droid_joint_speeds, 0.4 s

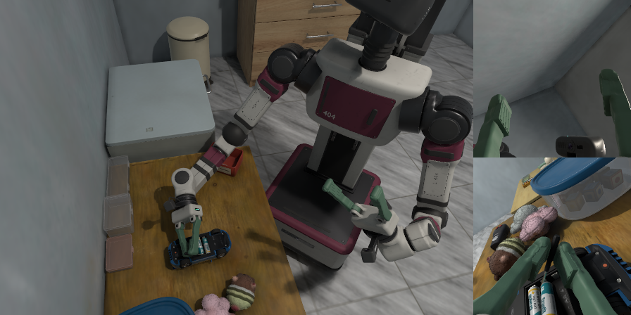R joints 17 22 58 -73 47 -52, 572 -210 74, 73 65 -23, 35 -63 -69, 6. L joints 8 20 126 145 -40 38, 389 87 383, 18 -66 73, 22 75 62, 100. Torso joints 357. Camera 827 75 909, -56 -33 -76, -53 84 3

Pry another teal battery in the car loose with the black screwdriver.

[0.00, 0.03, 0.10, -0.07, -0.06, 0.06, 0.93, 0.00, 0.00, 0.00, 0.01, 0.00, 0.00, 0.00, 0.000]
